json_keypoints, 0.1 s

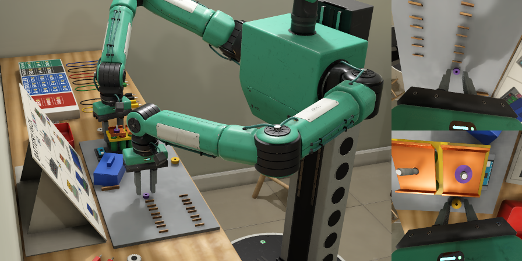R 514 -321 881, 0 0 -100, 100 -7 0, 35. L 592 -4 886, 0 0 -100, 95 -31 0, 28. Camera 1294 1138 1767, -53 -71 -46, -81 59 3
{"right": {"points": [514.4, -320.8, 1000.7, 486.8, -318.6, 880.7, 541.9, -322.6, 880.7]}, "left": {"points": [592.4, -3.6, 1006.0, 615.2, -10.9, 886.0, 569.4, 3.9, 886.1]}}

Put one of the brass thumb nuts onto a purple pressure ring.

{"right": {"points": [513.3, -320.8, 996.5, 485.8, -318.6, 876.5, 540.8, -322.6, 876.5]}, "left": {"points": [592.4, -3.6, 1006.1, 615.1, -11.0, 886.0, 569.3, 3.8, 886.1]}}
